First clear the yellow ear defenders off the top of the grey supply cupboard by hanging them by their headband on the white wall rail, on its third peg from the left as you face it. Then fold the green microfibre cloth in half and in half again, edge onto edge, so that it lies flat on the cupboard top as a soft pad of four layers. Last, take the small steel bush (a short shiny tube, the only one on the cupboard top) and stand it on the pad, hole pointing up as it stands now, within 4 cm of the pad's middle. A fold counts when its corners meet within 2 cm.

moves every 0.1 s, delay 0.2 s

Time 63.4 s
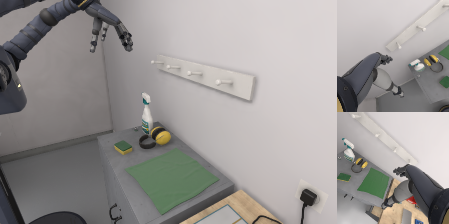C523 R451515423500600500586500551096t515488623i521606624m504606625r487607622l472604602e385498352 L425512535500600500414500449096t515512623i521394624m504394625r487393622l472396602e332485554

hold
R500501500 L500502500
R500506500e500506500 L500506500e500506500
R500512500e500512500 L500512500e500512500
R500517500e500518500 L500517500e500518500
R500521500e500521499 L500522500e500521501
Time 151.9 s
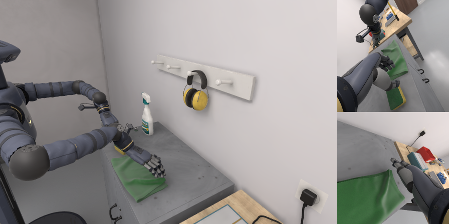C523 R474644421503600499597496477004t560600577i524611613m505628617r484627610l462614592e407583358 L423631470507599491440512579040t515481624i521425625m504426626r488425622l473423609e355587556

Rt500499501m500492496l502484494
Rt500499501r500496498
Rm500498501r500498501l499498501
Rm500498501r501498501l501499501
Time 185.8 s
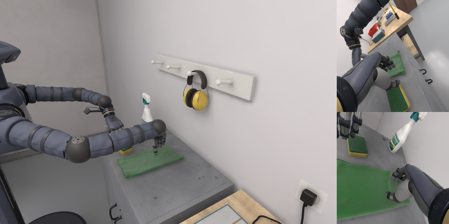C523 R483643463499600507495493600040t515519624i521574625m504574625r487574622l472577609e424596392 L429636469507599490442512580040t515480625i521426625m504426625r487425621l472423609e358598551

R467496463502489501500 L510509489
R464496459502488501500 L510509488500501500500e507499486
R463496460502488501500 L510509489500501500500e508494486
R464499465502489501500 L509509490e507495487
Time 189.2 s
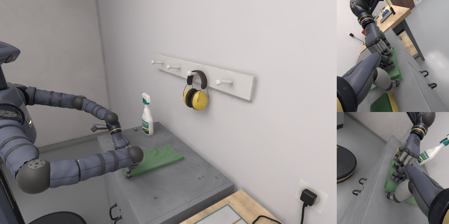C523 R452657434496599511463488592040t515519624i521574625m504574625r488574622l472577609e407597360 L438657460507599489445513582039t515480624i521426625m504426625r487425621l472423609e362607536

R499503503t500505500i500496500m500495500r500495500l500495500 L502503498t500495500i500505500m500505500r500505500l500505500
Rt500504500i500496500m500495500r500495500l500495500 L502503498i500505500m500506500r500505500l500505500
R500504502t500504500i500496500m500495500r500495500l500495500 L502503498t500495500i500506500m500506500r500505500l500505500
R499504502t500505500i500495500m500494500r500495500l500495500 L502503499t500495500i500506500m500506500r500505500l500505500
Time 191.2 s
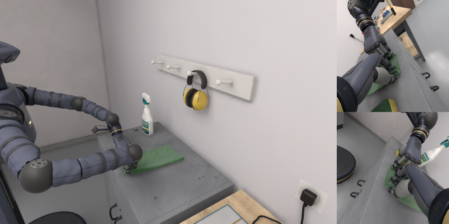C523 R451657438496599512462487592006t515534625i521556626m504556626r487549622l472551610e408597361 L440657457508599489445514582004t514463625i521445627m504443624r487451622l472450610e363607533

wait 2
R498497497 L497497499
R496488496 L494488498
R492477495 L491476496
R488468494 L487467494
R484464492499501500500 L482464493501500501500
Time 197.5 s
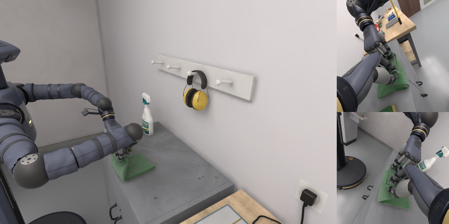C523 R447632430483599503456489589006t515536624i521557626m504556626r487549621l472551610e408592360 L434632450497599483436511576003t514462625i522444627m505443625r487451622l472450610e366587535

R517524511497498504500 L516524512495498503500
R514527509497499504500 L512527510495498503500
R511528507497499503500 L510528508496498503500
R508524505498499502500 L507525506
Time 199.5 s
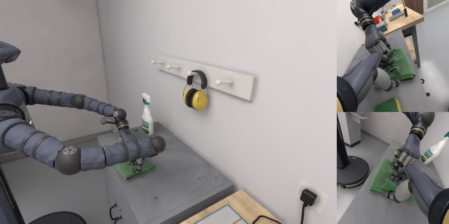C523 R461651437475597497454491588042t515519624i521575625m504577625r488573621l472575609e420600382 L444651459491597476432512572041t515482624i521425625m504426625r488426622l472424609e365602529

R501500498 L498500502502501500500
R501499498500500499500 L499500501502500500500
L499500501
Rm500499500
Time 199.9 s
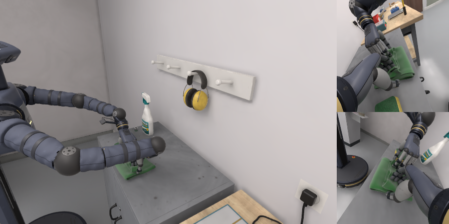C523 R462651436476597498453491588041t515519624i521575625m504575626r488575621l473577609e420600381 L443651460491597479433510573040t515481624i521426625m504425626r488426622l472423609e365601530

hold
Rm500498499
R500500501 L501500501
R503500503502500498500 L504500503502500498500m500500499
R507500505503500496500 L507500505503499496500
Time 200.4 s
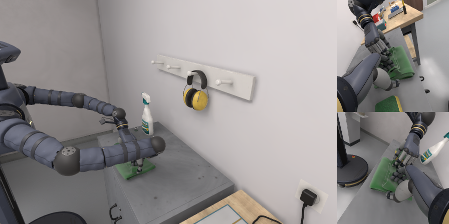C523 R462651436477597498453491588040t515519624i521575625m504574625r488575621l473577609e419600381 L443651460491597479432509573040t515481624i521426625m504425626r488426622l472423609e366601530

R510500507504500494500 L509500507504498495500
R511500508504500494500m500501500 L511500508504498494500
R511501508504500494500 L511500509505498494500
R512501509504500493500 L511500508505498494500
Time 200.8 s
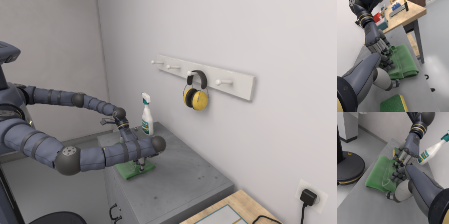C523 R465651438483599502453490588040t515519624i521575625m504573625r488575621l473577609e420600382 L447651463497599484432510572040t515481624i521426625m504425625r488426622l472423609e366600530

R512500509504500493500 L511500508505498494500
R511500508504500494500 L512500508504499494500
R511500507 L511500508
R509500507501500499500 L509500507
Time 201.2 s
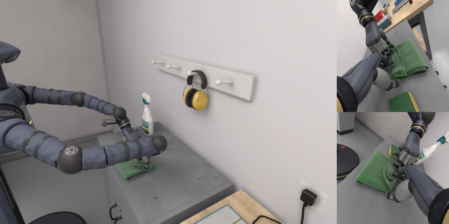C523 R471651442492599508452489587040t515519624i521575625m504574625r488575621l473577609e420601384 L452651467506599491430511571040t515481624i521426625m504425625r488426622l472423609e366598530

R506499505 L506500504
hold
hold
hold
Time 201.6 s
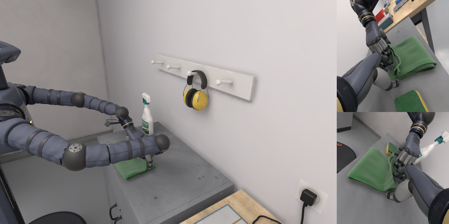C523 R474651445494599510452488587040t515519624i521575625m504574625r488575621l473577609e422601388 L456651469507599492431511571040t515481624i521426625m504425625r488426622l472423609e367599528

hold
hold
R503500503500502500500 L502500503499498499500
R507500505500504500500 L505500506499496498500
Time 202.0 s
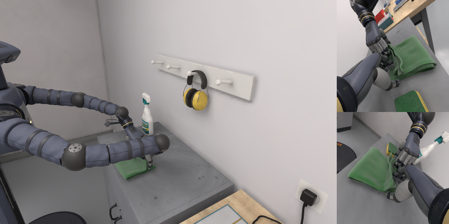C523 R474651444494599510452489587040t515519624i521575625m504574625r488575621l473577609e422601388 L455651469508599492431511571040t515481624i521426625m504425625r488426622l472423609e367599527

R510499507500506500500 L507500509498494497500e500498506
R512499507500507500500 L508499511497493497500
R514498506500507500500 L507497512497493497500
R514496505500507499500 L505497511497493497500
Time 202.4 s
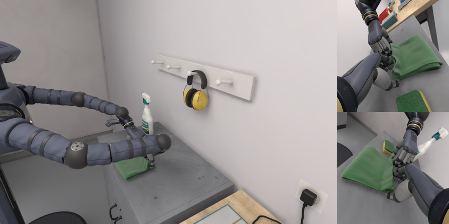C523 R477651446494599510457489590040t515519624i521575625m504574625r488575621l473577609e423601390 L458651472511599490427515566040t515481624i521426625m504425625r488426622l472423609e366599529

R511494502500508499500 L502493510498492498500
R508492497499509500500 L498489508500491499500
R507488492499512500500 L495485509501489501500
R508486490499514499500 L492483511501487502500e495486517
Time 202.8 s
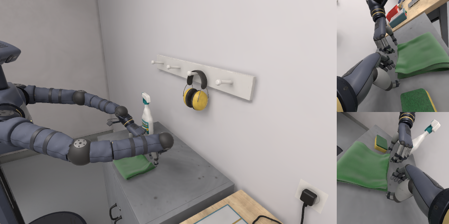C523 R483650448496599510468489594040t515519624i521575625m504574625r488575621l473577609e424600394 L460649476516598488420519557040t515481624i521426625m504425625r488426622l472423609e365597534

R507486488499515499500 L489482513501486502500e493491519
R506486487499516500500 L486483514501485502500e493491519
R504487485499517500500e491491473 L485484514501484502500e494489519
R503488484499517500500 L483486513500484502500
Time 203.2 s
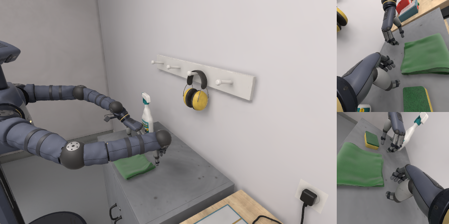C523 R486644443498600509488491599040t515519624i521575625m504574625r488575621l473577609e422598387 L456642481515599493410517541040t515481624i521426625m504425625r488426622l472423609e363592541

R501488482499516499500 L482486512500485501500
R500490483499515499500 L482488512501486501500
R500491485499514500500 L484490511501487502500
R500493488499511500500 L488493509501490502500
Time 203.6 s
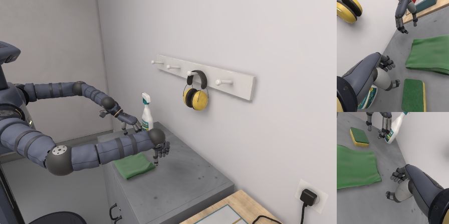C523 R487639436501600507512492599040t515519624i521575625m504574625r488575621l473577609e418594375 L449636487515599497403515520040t515481624i521426625m504425625r488426622l472423609e360587548

R500496493499506500500 L493496505500494501500
hold
L500500500
hold
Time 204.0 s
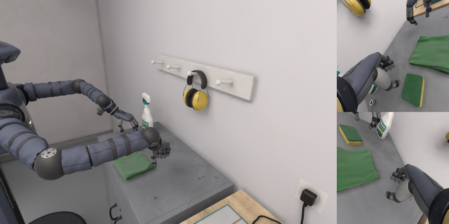C523 R487637432502600506525494597040t515519624i521575625m504574625r488575621l473577609e414593369 L444633490514599499401514507040t515481624i521426625m504425625r488426622l472423609e358584552

R499500501500499500500
R495502503501494500500
R491504506501488500500
R489506509501484500500
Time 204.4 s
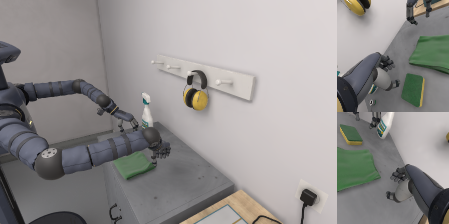C523 R487637432502600506524494597040t515519624i521575625m504574625r488575621l473577609e414593369 L445634490514599499401514507040t515481624i521426625m504425625r488426622l472423609e358584552

R487507510501481500500
R486507510501480500500
R486506510501481501500
R486507509501481501500
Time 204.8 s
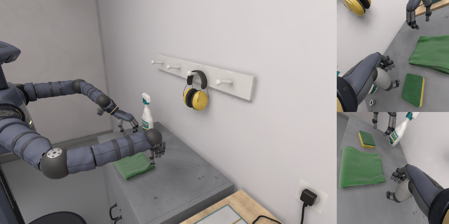C523 R482640436500600508499492600040t515519624i521575625m504574625r488575621l473577609e416595372 L445634490513599499401514508040t515481624i521426625m504425625r488426622l472423609e358584552

R486508509501481500500
R487509509501481500500e508501515
R489510509501481500500
R490513508500483500500
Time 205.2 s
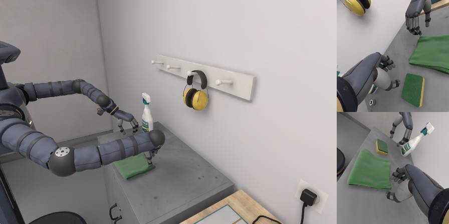C523 R476643440497600509471490595040t515519624i521575625m504574625r488575621l473577609e418597377 L445634490514599499401514508040t515481624i521426625m504425625r488426622l472423609e358584552

R491516506500486501500
R494517503500492501500
R496516502
R499510498
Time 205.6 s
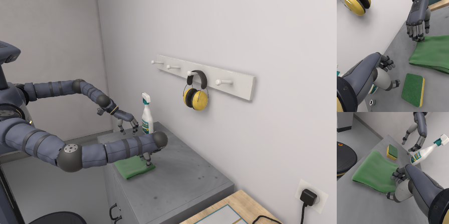C523 R472649443495599509450489586040t515519624i521575625m504574625r488575621l473577609e421599384 L445634490514599499401514508040t515481624i521426625m504425625r488426622l472423609e358584552

R502504496
R504500494
R504499494
R504500493
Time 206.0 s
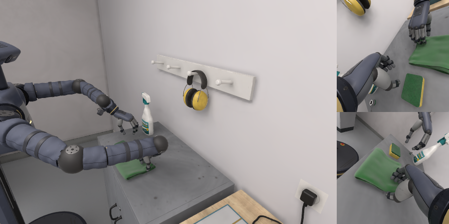C523 R472652442494599509450489586040t515519624i521575625m504574625r488575621l473577609e421601385 L445634490514599499401514508040t515481624i521426625m504425625r488426622l472423609e358584552

R505500493
R505500494
R504500495
hold
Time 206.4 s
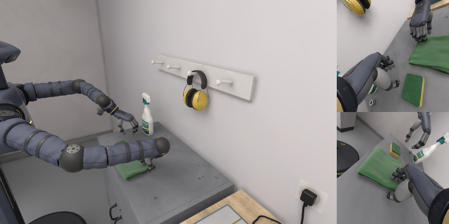C523 R474652439494599509450489586040t515519624i521575625m504574625r488575621l473577609e421600386 L445634490514599499401514508040t515481624i521426625m504425625r488426622l472423609e358584552

hold
hold
R501499497
R503500495
R503500494
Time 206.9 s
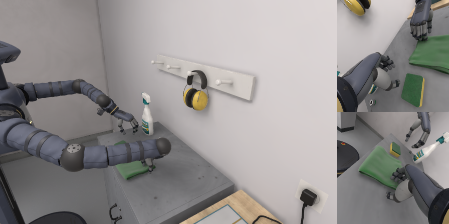C523 R475652438494599509450489586040t515519624i521575625m504574625r488575621l473577609e421600387 L445634490514599499401514508040t515481624i521426625m504425625r488426622l472423609e358584552

R503501494
R503500494
R503500495
hold
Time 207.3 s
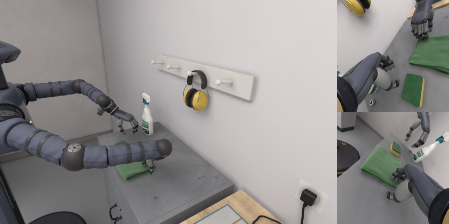C523 R476653435494599509450489586040t515519624i521575625m504574625r488575621l473577609e422600387 L445634490513599499401514508040t515481624i521426625m504425625r488426622l472423609e358584552

hold
hold
R500491500t500505500i500496500m500496500r500495500l500495500 L498499503
R499481502499499499500 L496499506
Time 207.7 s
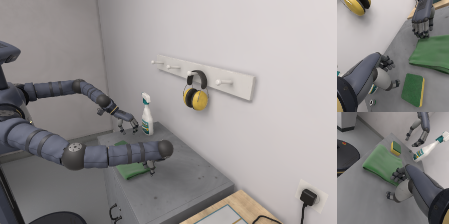C523 R477653434494599509450489586040t515519624i521575625m504574625r488575621l473577609e422600388 L445634490513599499401514508040t515481624i521426625m504425625r488426622l472423609e358584552

R494477511498499498500t500505500i500496500m500496500r500495500l500495500 L491499514
R489480522497499498500t500501500i500499500m500501500r500496500l500496500e498496494 L485498523e486495521
R485487531496499498500t501505499i500498500m500499500r500496500l500496500e500493497 L481498529
R483495536496498498500t500501499i500499500m500500501e500495501 L481498531
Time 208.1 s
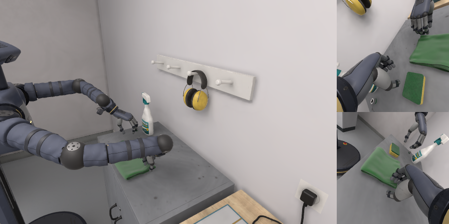C523 R476647436496600508449491586032t515524624i521571625m504571625r488570621l473572609e422598386 L443633493514599500401514508040t515481624i521426625m504425625r488426622l472423609e357584554

R482500538496498497500t500505499i500498500m500498500r500501500l500501500e502498505 L485499524
R482501538496499497500t500498500m500498500 L491499515
R483501537496499498500t500501500m500499500l500502500 L495500506
R483502536497499498500t500497501i500501500r500501500
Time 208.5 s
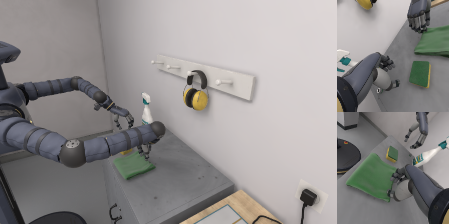C523 R470644450499600501447499585028t515527624i521569625m504570625r488567621l472569609e422596387 L435632504514599499401514507040t515481624i521426625m504425625r488426622l472423609e348583565

R482504537497498498500i500500501m500499500
R483509534497499498500i500500501
R487515526i500499500e502504512
R492521516
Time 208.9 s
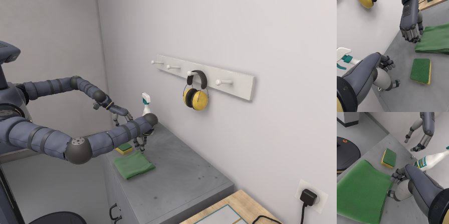C523 R462645465503600496445505584028t515526624i521569625m504569625r488569621l472570609e424597393 L434633506514599499401514508040t515481624i521426625m504425625r488426622l472423609e347583566

R496519508
R498515502
R500508500
hold
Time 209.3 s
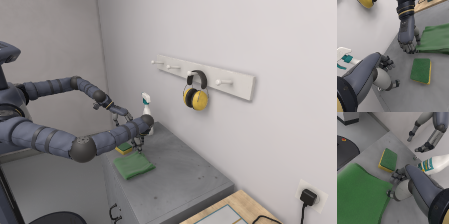C523 R458652473504600494445507583028t515525624i521568625m504568625r488569621l472570609e424600397 L434633506514599499401514508040t515481624i521426625m504425625r488426622l472423609e347583566

hold
hold
R501500499t500505500i500495500m500496500r500496500l500496500
R501500498m500495500r500495500l500495500
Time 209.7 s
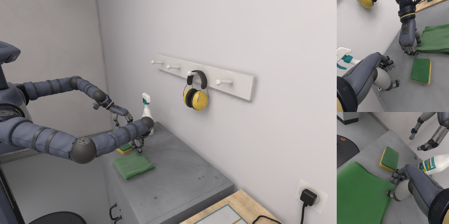C523 R458654473504600494445507583028t515525624i521568625m504568625r488569621l472570609e424601397 L434632506514599499401514508040t515481624i521426625m504425625r488426622l472423609e347583566

R501500498t500505500i500494500m500495500r500495500l500495500
R501500498t500505500i500494500m500495500r500495500l500495500
R502500497t500505500i500494500m500495500r500495500l500495500
R502499497t500505500i500494500m500495500r500495500l500495500
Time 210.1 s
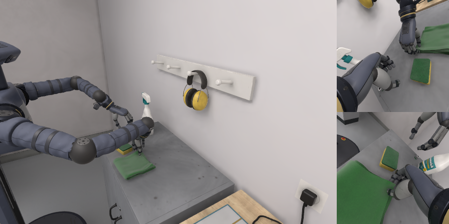C523 R459654473504600494445507583018t515529625i521562626m504563625r488564622l472565609e424601397 L434632506514599499401514508040t515481624i521426625m504425625r488426622l472423609e347583566

R502499497t500505500i500494500m500495500r500495500l500495500
R502500497t500505500i500494500m500495500r500495500l500495500
Rt500506500i500493500m500495500r500495500l500495500
R501500498t499506500i500493499m500495500r500495500l500495500
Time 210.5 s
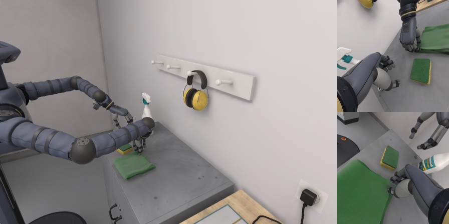C523 R460654472504600494445507583005t515535625i521555626m504557625r488557622l472559609e424600397 L434633506514599499401514508040t515481624i521426625m504425625r488426622l472423609e347583566

Rt499507499i500493498m500495500r500495500l501494500
Rt500509499m500494500r500495500l501494500
Rt500505498i499496498m500498499r500495500
Rt500511497i499493498m500498499
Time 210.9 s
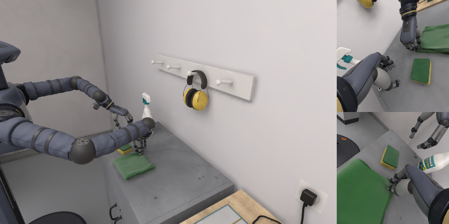C523 R460654471504600494445507583000t515537626i522552626m504552626r488551622l472552609e424600396 L434632506514599499401514508040t515481624i521426625m504425625r488426622l472423609e347583566

Rt501515495i498491497m500497498
Rt501519494i499490496m500496498
Rt501518494
R499499500
R500497500
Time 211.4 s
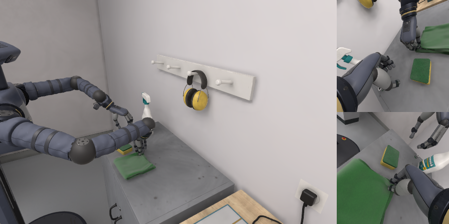C523 R460654471504600494445507583000t515538626i522552626m504551626r488547622l473549609e424600396 L434632506514599499401514508040t515481624i521426625m504425625r488426622l472423609e347583566

R501496500
R502497500
R503498499
R505499498
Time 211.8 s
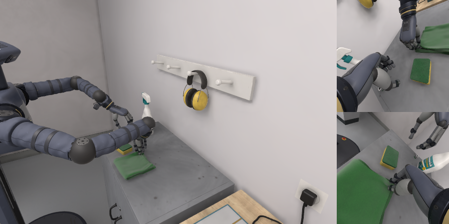C523 R460653471504600494445507583000t515539626i523552626m504550626r488547622l473549609e424600396 L434632506514599499401514508040t515481624i521426625m504425625r488426622l472423609e347583566

R505500496
R505501496
R504503497
R502503498
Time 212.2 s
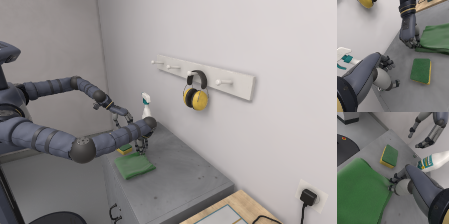C523 R462652470504600494445507583000t515539626i523552626m504550626r488547622l473549609e424600397 L434633506514599499401514508040t515481624i521426625m504425625r488426622l472423609e347583566

R500503499
R500502499
hold
hold
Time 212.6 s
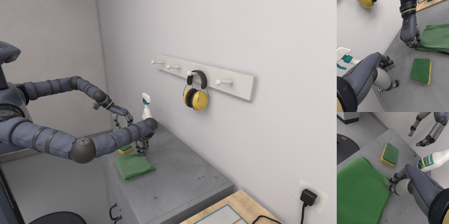C523 R463654469504600494445507583000t515539626i523552626m504550626r488547622l473549609e424600397 L434632506514599499401514508040t515481624i521426625m504425625r488426622l472423609e347583566

hold
L497500490501505501500t500495500i500504500m500504500r500505500l500505500
L493501479501510502500
L489501470501514502500i500504500m500504500r500505500l500505500
L488501465501516502500t500496500i500504500m500504500r500504500l500504500
